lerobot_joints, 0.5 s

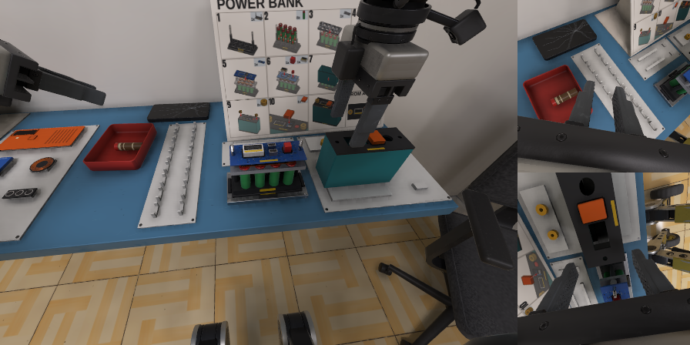R joints 115 48 -93 112 -69 98 -26, 381 -181 137, 0 1 -100, -100 -1 0, 70. L joints 106 77 -85 120 -77 59 0, 452 221 174, 52 -51 -68, -70 -71 0, 25. Torso joints 281. Base. Camera 118 -9 328, 67 -7 -74, -11 -99 0
{"right_j1.pos": 114.9, "right_j2.pos": 48.4, "right_j3.pos": -93.2, "right_j4.pos": 112.3, "right_j5.pos": -68.7, "right_j6.pos": 97.6, "right_j7.pos": -25.6, "right_grip.pos": 64, "left_j1.pos": 105.7, "left_j2.pos": 77.0, "left_j3.pos": -85.2, "left_j4.pos": 119.6, "left_j5.pos": -76.7, "left_j6.pos": 58.5, "left_j7.pos": 0.1, "left_grip.pos": 22, "t1.pos": 280.7, "forward.pos": 0.0, "left.pos": 0.0, "turn_left.pos": 0.0}

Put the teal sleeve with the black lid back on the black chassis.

{"right_j1.pos": 116.0, "right_j2.pos": 56.5, "right_j3.pos": -95.0, "right_j4.pos": 112.8, "right_j5.pos": -70.3, "right_j6.pos": 99.9, "right_j7.pos": -33.2, "right_grip.pos": 64, "left_j1.pos": 105.7, "left_j2.pos": 77.0, "left_j3.pos": -85.2, "left_j4.pos": 119.6, "left_j5.pos": -76.8, "left_j6.pos": 58.6, "left_j7.pos": 0.1, "left_grip.pos": 22, "t1.pos": 280.7, "forward.pos": 0.0, "left.pos": 0.1, "turn_left.pos": 0.0}
